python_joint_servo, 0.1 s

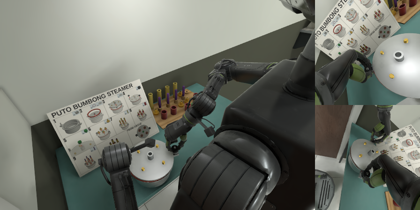R joints 71 22 -96 131 38 -69 56, 285 59 923, 0 0 -100, 52 86 0, 6, tips 15 33 123, 16 64 125, 6 44 63, -10 43 56, -21 41 52. L joints -2 31 4 137 35 -92 8, 370 252 924, 1 0 -100, -97 25 -1, 12, tips 18 -34 123, 24 -60 124, 6 -63 125, -11 -43 56, -22 -42 51. Torso joints 462. Base. Camera 11 356 1470, 61 -49 -62, -66 -75 -6
right.servo_j([1.236, 0.389, -1.684, 2.289, 0.659, -1.201, 0.977])
right.gripper.move(0.006)
right.move_thumb(0.015, 0.033, 0.123)
right.move_index(0.016, 0.064, 0.125)
right.move_middle(0.006, 0.044, 0.063)
right.move_ring(-0.010, 0.043, 0.056)
right.move_little(-0.021, 0.041, 0.052)
left.servo_j([-0.039, 0.534, 0.070, 2.394, 0.602, -1.606, 0.145])
left.gripper.move(0.012)
left.move_thumb(0.018, -0.034, 0.123)
left.move_index(0.024, -0.060, 0.124)
left.move_middle(0.006, -0.063, 0.125)
left.move_ring(-0.011, -0.043, 0.056)
left.move_little(-0.022, -0.042, 0.051)
torso.move(0.462)
base.move(0.000, 0.000, 0.000)

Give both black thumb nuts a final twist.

right.servo_j([1.220, 0.379, -1.677, 2.299, 0.631, -1.250, 1.031])
right.gripper.move(0.000)
right.move_thumb(0.017, 0.052, 0.117)
right.move_index(0.019, 0.042, 0.117)
right.move_little(-0.022, 0.041, 0.051)
left.servo_j([-0.039, 0.535, 0.074, 2.392, 0.603, -1.606, 0.143])
left.gripper.move(0.000)
left.move_thumb(0.016, -0.050, 0.117)
left.move_index(0.023, -0.054, 0.122)
left.move_middle(0.006, -0.052, 0.120)
left.move_ring(-0.011, -0.042, 0.056)
